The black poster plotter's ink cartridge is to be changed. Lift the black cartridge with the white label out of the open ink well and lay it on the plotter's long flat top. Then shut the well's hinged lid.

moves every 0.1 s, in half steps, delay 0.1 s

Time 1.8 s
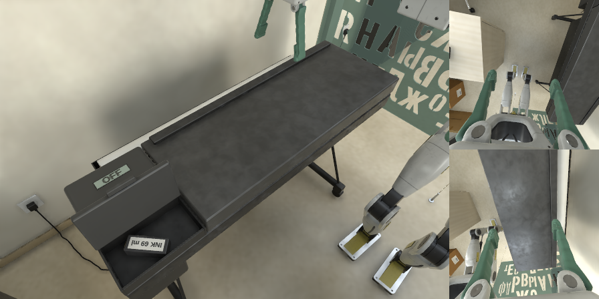C551 R533608421500600500437500578124e569518483 L601593316500600500437500578124e662502274

hold
R496504493498502501500e502494495
R489508483496504502492e503482485
R477518464496508504500e490486476
R462528443492512506492e469500471
R452536428488516508500
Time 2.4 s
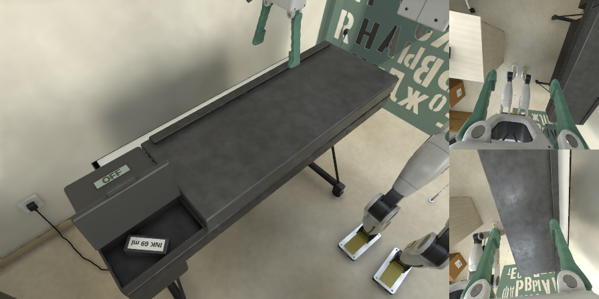C551 R528612414497600497442501581109e566516478 L602593316500600500437500578124e662502274

R449540421487518509493
R447542417486518512500
R446542415486518512493
R447540417484518513500
R447540417484518513493
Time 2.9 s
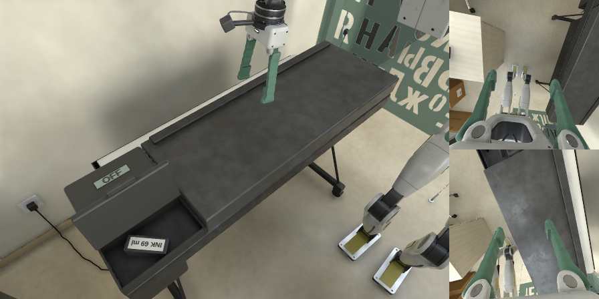C551 R515622394488599488454505589095e556518467 L601593316500600500437500578124e662502274

R447540417485518510500
R446540415486518512493
R446542415484518513500
R447540417484518513493e459544449
R445540418486518512500e455560456
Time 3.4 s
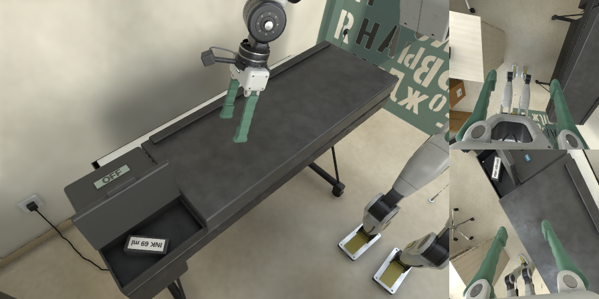C551 R501634371476595479469513594079e545523450 L601593316500600500437500578124e662502274

R445540418485518510493e454572458
R448538423485518510500e458576461
R452536428486518512500e462582465
R453536430488516511494e466590464
R449540430488516511500e472586458
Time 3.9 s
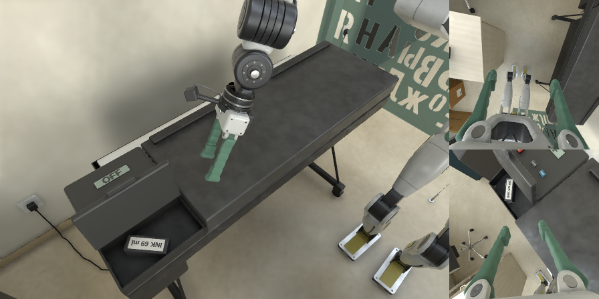C551 R487644350464590474484522596065e533541437 L601593316500600500437500578124e662502274

R443544428489514510497e478582448
R441548433490512507500e484576446
R442554442492508506500e492560444 Le499502498
R442554453494504505500e497548441
R449548461497502504500e501542448
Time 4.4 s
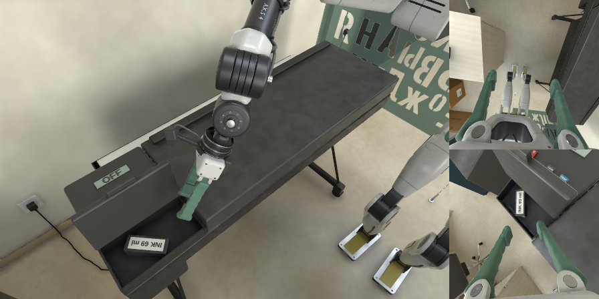C551 R470659332456585471493529596059e528564418 L601593316500600500437500578124e662502274

R462536474e501542466
R477522485e501532484
Re500516496
hold
R500500500
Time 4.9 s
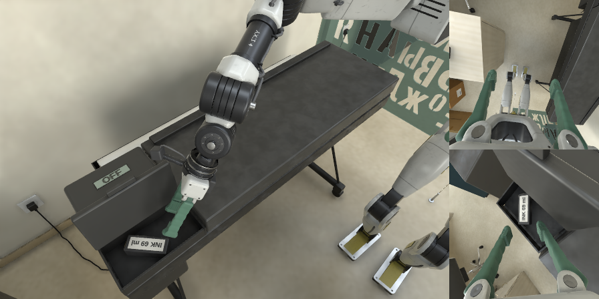C551 R465664328456585471493529595059e528570413 L601593316500600500437500578124e662502274

hold
R498500501
R498498501 L500504500
Re499502503 L500508500e496508497
Re497506504 L500510500e496514497
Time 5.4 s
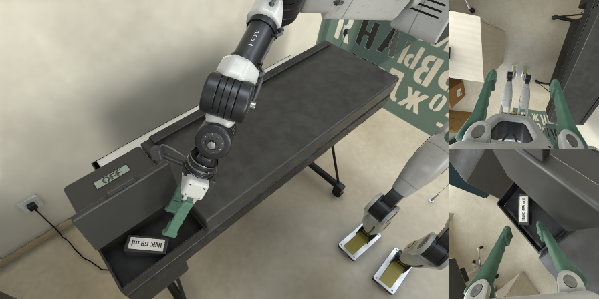C551 R465664328455585471493529595059e528570413 L601593316500600500437500578124e662502273

R500498500e497508504 L500514500e496520496
Re497506504 L500518500e496522496
Re497508504 L500522500e495526494
Re497510504 L500524500e495528494
Re496512504 L500528500e493532495
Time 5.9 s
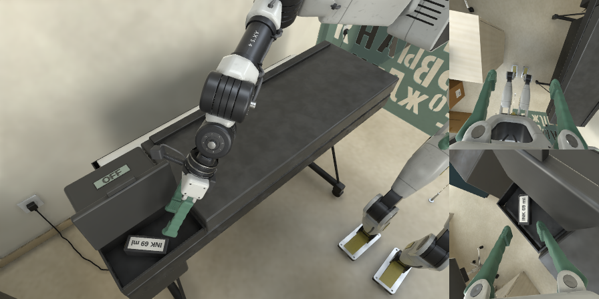C551 R465664328455585471493529595059e528572414 L601598316500600500437500578124e661508272

Re496514506 L499532498e492536493
Re496516506 L500534500e492538493
Re496516506 L500536500e492540493
R500498500e496516504 L500540500e491544491
Re496518504 L500542500e491546491
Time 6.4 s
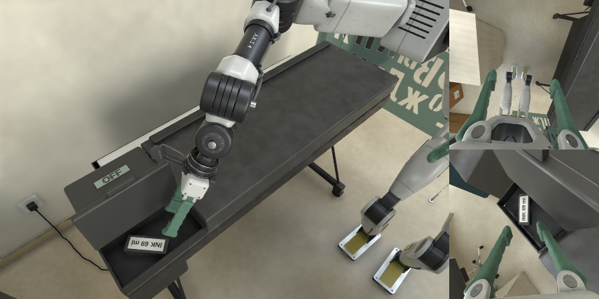C551 R465664328455585471493529595059e527577416 L601608316500600500437500578124e659518270

Re496520504 L500542500e490546489
Re496518504 L500544500e487548488
Re497518504 L500546500e487550488
Re496522504 L500546500e487552488
Re496522504 L500544500e487552488
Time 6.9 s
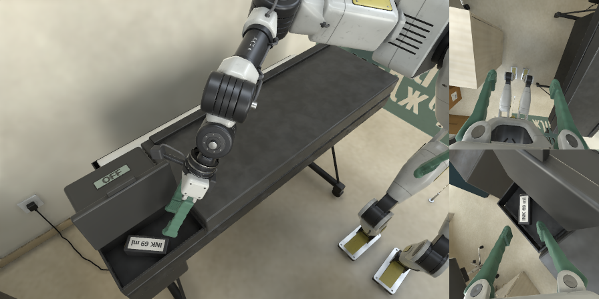C551 R465664328455585471493529595059e525582417 L601620316500600500437500578124e656531267

Re496522502 L500544500e485552488
Re496520502 L500544500e485552488
Re496520502 L499544498e485552488
Re496522502 L500542500e486552489
Re496522502 L500540500e486552489
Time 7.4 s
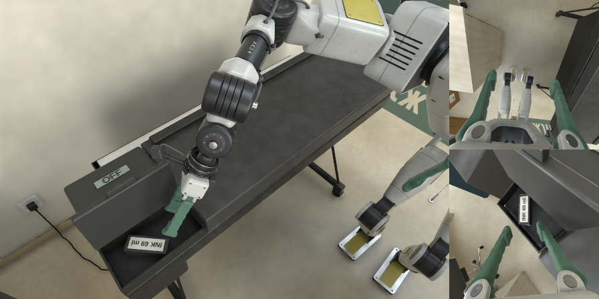C551 R465664328455584471493529595059e524589418 L601633316500600500437500578124e651548263

R500500500e496524500 L500538500e487550491
R500500500e496524500 L500536500e487548491
Re496524500 L500534500e487546493
Re497522499 L500530500e492542493
R500502500e497518499 L500530500502500499500e492536493
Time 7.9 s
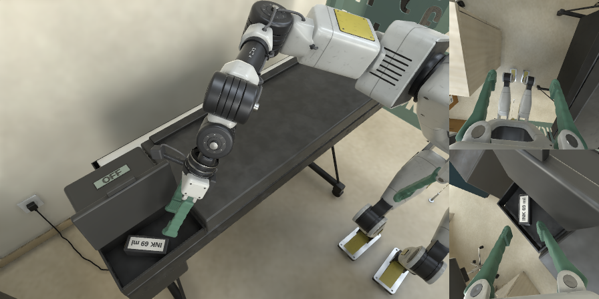C551 R465664328455584471492529595059e523594419 L601642316500600500437500578124e648559261

Re497514499 L497530499e491530491
Re499510498 L496528497501500497500e490526494
L496524497501500497500e491524496
L496518497e496518496
L499510498
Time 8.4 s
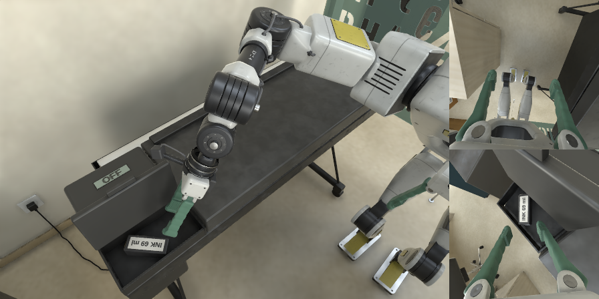C551 R465664328455585471493529595059e523598419 L600649315501600501437500578124e646568259

R500502500 L500506500
hold
hold
hold
hold
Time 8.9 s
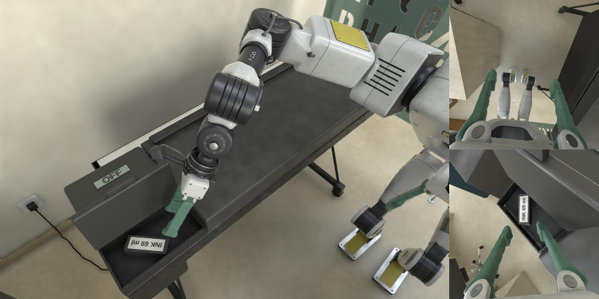C551 R465664328455585471493529595059e523599418 L600650315501600501437500578124e646568259

R492512497501506502500
R482524491499510503500
R473536487500512504500
R466542486500516504500e494530465
R463544485500518504500e489546461
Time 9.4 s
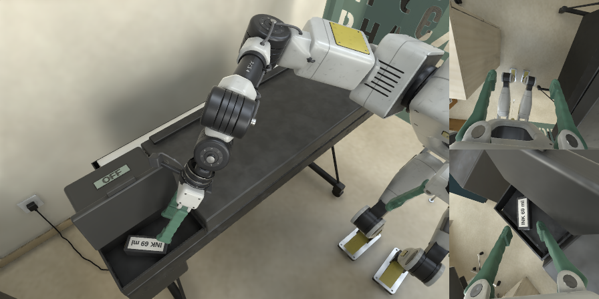C551 R460670326451584474499529596059e522600415 L600650315501600501437500578124e646568259

R466544486500516504500e491552464
R471538488500512504500e495538469
R478534491
R479530490499502503500
R480530492
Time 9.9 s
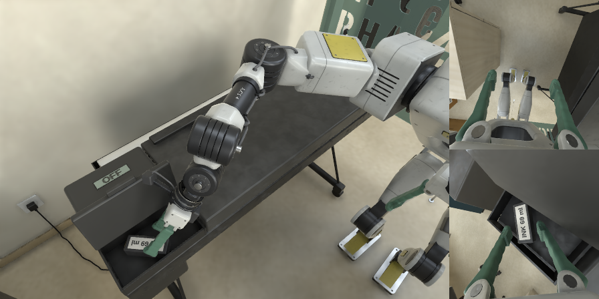C551 R452681322447582480509529595059e520611404 L600650315501600501437500578124e646568259

R483526493 L500500500
R487522496e497520490
R493512499e497516495
hold
hold
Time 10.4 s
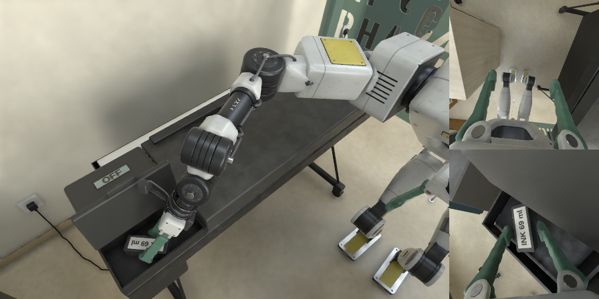C551 R448686321447582480509529595059e520615402 L600650315501600501437500578124e646568259

R500500500500500500477
hold
hold
hold
hold
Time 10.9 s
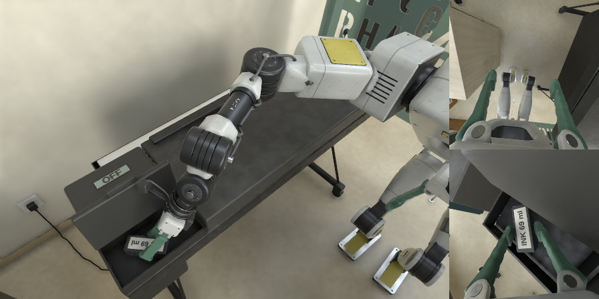C551 R448686321447582480509529595047e520615402 L600650315501600501437500578124e646568259

hold
hold
hold
R504494503500490500500
R507484505500478500500
R511474508498470501500
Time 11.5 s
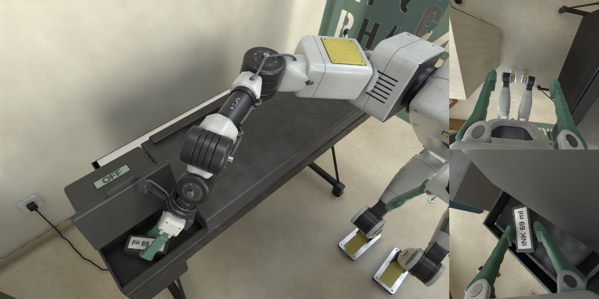C551 R449685322447582478504529596045e520614406 L600650315501600501437500578124e646568259

R517470507498468501500
R520468503499466498500
R520468503501466497500
R524464503500470500500
R527458504500476500500
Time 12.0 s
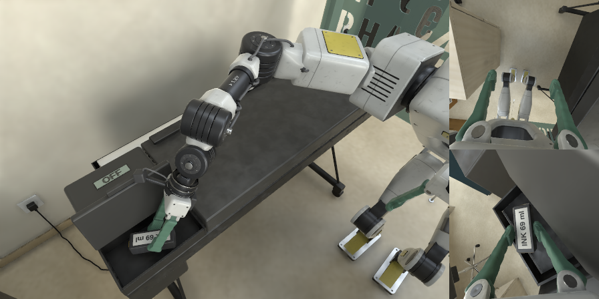C551 R453678323456582464478529593045e519611416 L600650315501600501437500578124e646568259

R534446510499480498500
R542436517499480498500e506478539
R550438533500480500500e508484552
R555448546500480500500e510488564
R560468561501484497500e513496579
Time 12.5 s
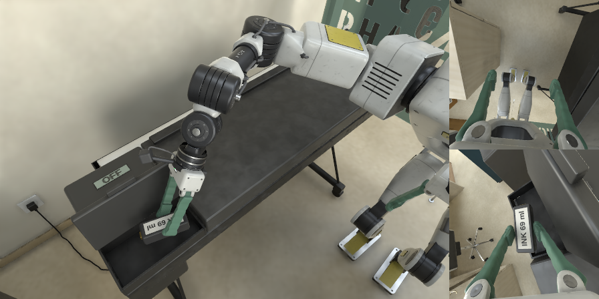C551 R465662328464582454457529586045e522606432 L600650315501600501437500578124e646569259

R562488574501486497500e517504588
R563504580502488499500e520518593
R563504580499488498500e526522590
R564504582501488497500e529524588
R563506580501490497500
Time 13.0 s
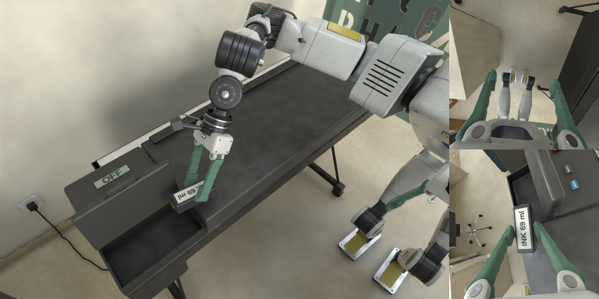C551 R482659349470582450447529580045e528610457 L600650315501600501437500578124e646569259

R558514574501490497500
R550522564501492497500
R538534548
R524540530502498499500
R512534514
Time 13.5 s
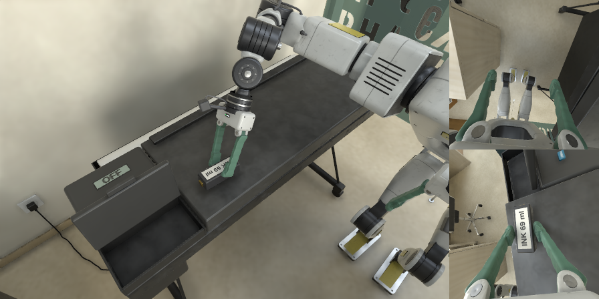C551 R495664364474582449442529576045e535615471 L600650315501600501437500578124e646569259

R503522505
R501510502
R501508502
hold
hold
R500500500500500500500 L500502500502500499500
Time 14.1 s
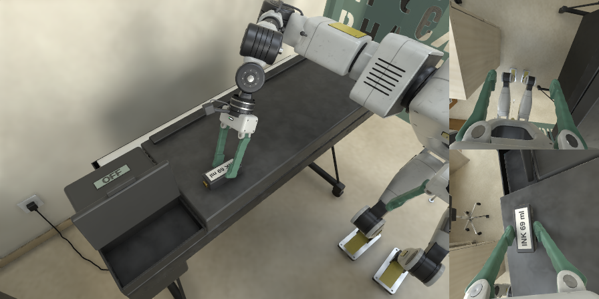C551 R496668366474582449442529576045e537617474 L600650315501600501437500578124e646569259

hold
hold
hold
R498502501500500500523
hold
hold
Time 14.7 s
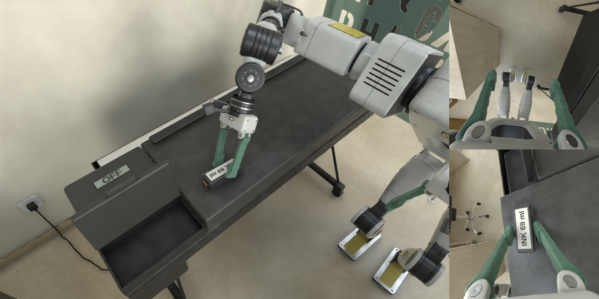C551 R496668366474582449441529576045e537617474 L601650315502600502437499578124e646569258

R500500500
hold
hold
R500498500
R497490504499500498500
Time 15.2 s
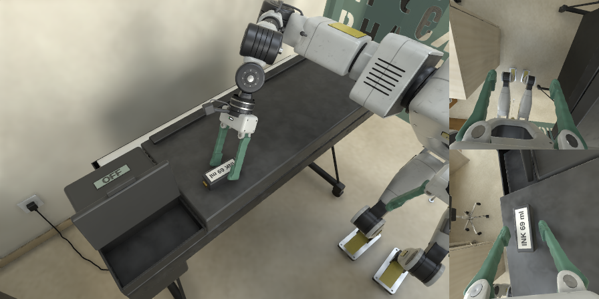C551 R496668366474582449442529576068e537617474 L601650315502600502437499578124e646569258

R493474508
R488450513500500500500
R479432513504500503500
R463430503510498506500e487448466
R445440490517498512500e484422446
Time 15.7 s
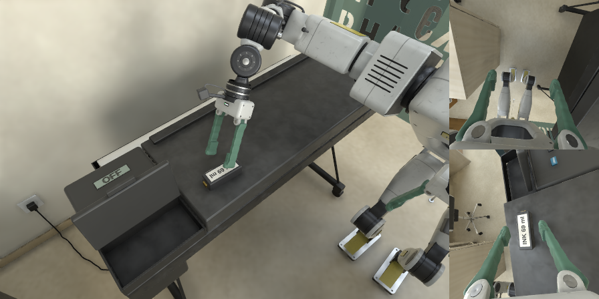C551 R491654369473583451441526576068e536611471 L601650315502600502437500578124e646569258

R427454476526498516500e481404422
R417466468530496519500e485396404
R411472462531496520500e494396395
R411480458525498519500e502406394
R417490450516500514500e502432398
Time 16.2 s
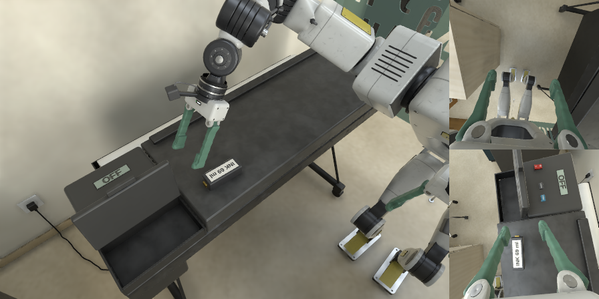C551 R472645361463588469436500577068e533590452 L600650315502600502437500578124e646569258

R421502446e494464404
R425510444503502505500e483496410 L498500501
R436512449e481512422
R457512464
R476508479
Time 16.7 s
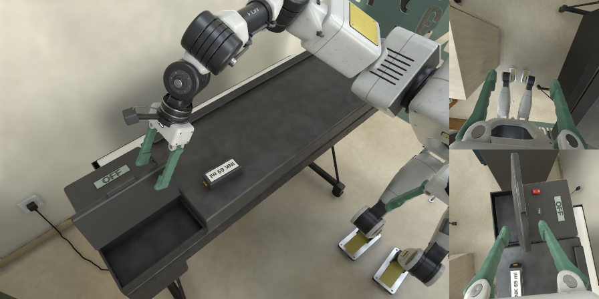C551 R453646348459588474437493577068e531581426 L600650315502600502437500578124e646569258

R491504491
hold
R497502499500500500500
hold
hold
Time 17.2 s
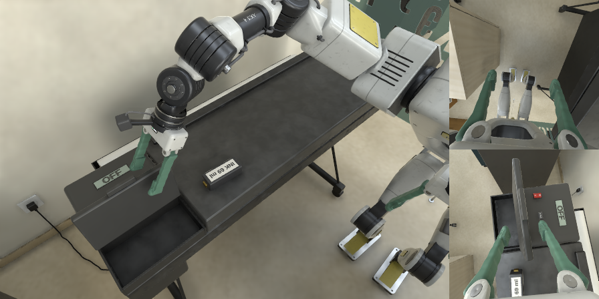C551 R450647346459587474437493577068e530582421 L600650315502600502437499578124e646569258

R511502490
R520502478
R528502468
R533502459
R538504451
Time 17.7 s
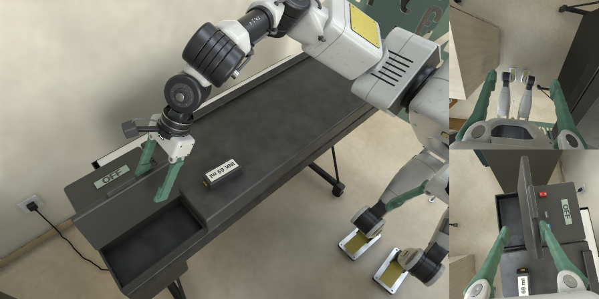C551 R455647341459587474437493577068e530581420 L600650315502600502437500578124e646569258

R544510446
R546520445
R546530445
R542544450
R536554457
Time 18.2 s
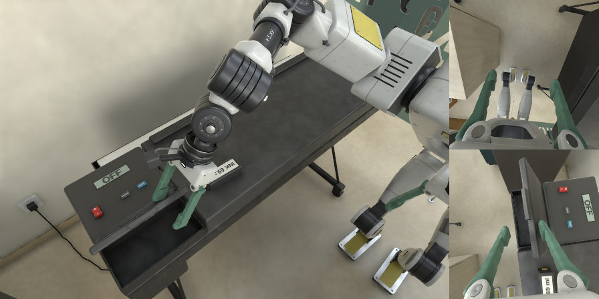C551 R468654325458587474437493577068e530581411 L600650315502600502437500578124e646569258

R528562466e486530482
R522562473e483536488
R514560484
R507548492
R504534496
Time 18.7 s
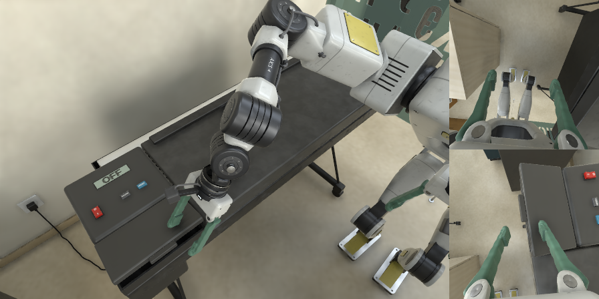C551 R473669319459587474437493577068e527589407 L600650315502600502437500578124e646569258

R501520497
R500514500
R500510500
hold
R500502500
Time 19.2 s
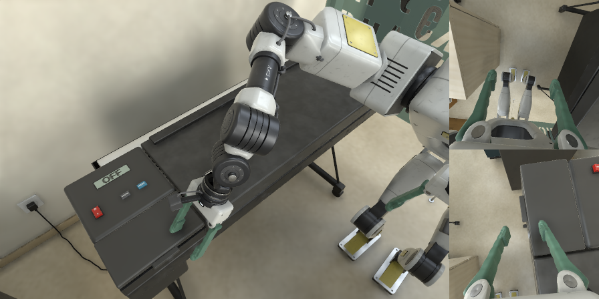C551 R473673318459587474437493577068e526590407 L600650315502600502437499578124e646569258

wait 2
R500492500
R501476502
R504452503
R509434504e512474510
R519422511e513472516
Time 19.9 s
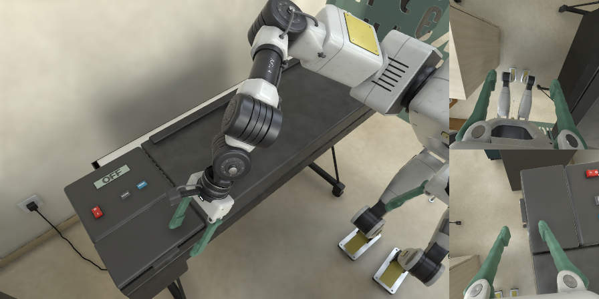C551 R474666319459587474437493577068e527588408 L600650315502600502437500578124e646569258

R530420519
R533424521
R531434520
R522452516
R513472509
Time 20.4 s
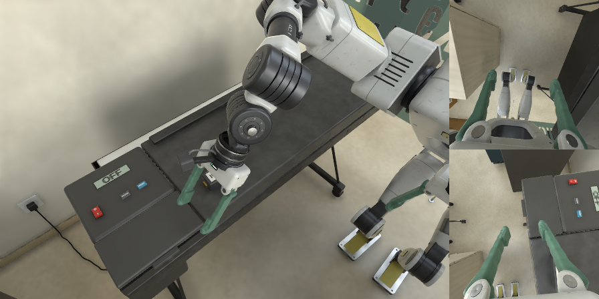C551 R482645324458587474436493577068e533577414 L600650315502600502437499578124e646569258

R504488504
hold
hold
hold
hold
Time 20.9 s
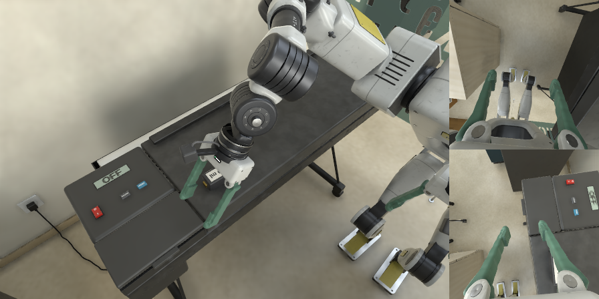C551 R483643324459587474437493577068e533576414 L600650315502600502437499578124e646569258

hold
hold
hold
hold
hold
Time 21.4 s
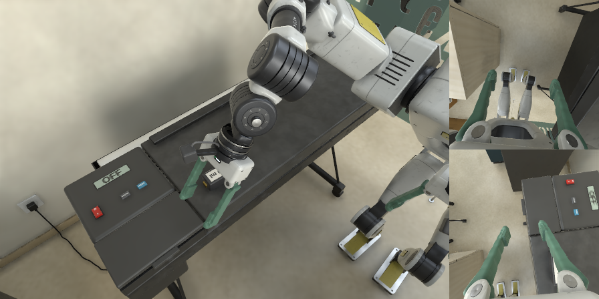C551 R482643324459587474437493577068e533576414 L600650315502600502437500578124e646569258

done
